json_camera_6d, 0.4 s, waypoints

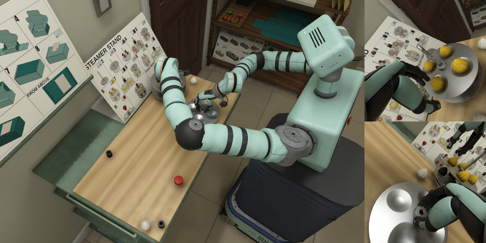R 89 -54 1164, -7 69 72, -91 -35 24, 19, tips 12 23 104, 20 54 105, 5 54 105. L -84 -157 1117, -2 59 81, 42 74 -53, 43, tips 13 -12 104, 20 -67 106, 5 -67 105. Base. Camera 1795, 1 -59 -81
{"right": {"position": [0.089, -0.054, 1.164], "rotation": [-0.418, 0.636, -0.649, -0.906, -0.347, 0.244], "gripper": 0.019, "thumb": [0.012, 0.023, 0.104], "index": [0.020, 0.054, 0.105], "middle": [0.005, 0.054, 0.105]}, "left": {"position": [-0.084, -0.157, 1.117], "rotation": [0.909, -0.329, 0.257, 0.417, 0.740, -0.527], "gripper": 0.043, "thumb": [0.013, -0.012, 0.104], "index": [0.020, -0.067, 0.106], "middle": [0.005, -0.067, 0.105]}, "base": [0.000, 0.000, 0.000]}

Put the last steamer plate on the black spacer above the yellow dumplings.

{"right": {"position": [0.101, -0.100, 1.157], "rotation": [-0.418, 0.636, -0.648, -0.906, -0.347, 0.244], "gripper": 0.004, "thumb": [0.013, 0.034, 0.101], "index": [0.019, 0.048, 0.103], "middle": [0.005, 0.049, 0.103]}, "left": {"position": [-0.082, -0.084, 1.055], "rotation": [0.917, -0.317, 0.244, 0.400, 0.743, -0.536], "gripper": 0.040, "thumb": [0.013, -0.013, 0.104], "index": [0.020, -0.066, 0.106], "middle": [0.005, -0.066, 0.105]}, "base": [0.000, 0.000, 0.000]}
